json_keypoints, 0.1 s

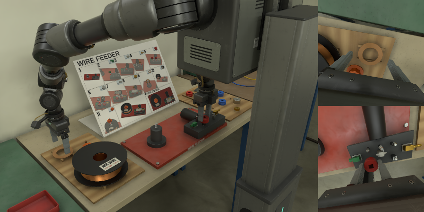R 276 -157 96, 1 0 -100, 2 -100 0, 39. L 574 373 57, 0 0 -100, 100 -3 0, 102. Base. Camera -414 755 731, 65 -61 -46, -69 -73 -1
{"right": {"points": [275.7, -157.7, 215.5, 275.8, -127.9, 95.7, 276.8, -186.4, 95.4]}, "left": {"points": [574.0, 373.3, 177.0, 634.8, 371.2, 56.9, 512.9, 375.3, 57.1]}, "base": [0.0, 0.0, 0.000]}

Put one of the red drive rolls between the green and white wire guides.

{"right": {"points": [277.8, -157.6, 215.4, 277.5, -132.8, 95.5, 278.4, -181.6, 95.3]}, "left": {"points": [573.5, 372.8, 177.5, 634.4, 370.8, 57.5, 512.4, 374.9, 57.6]}, "base": [-0.1, 0.0, 0.000]}
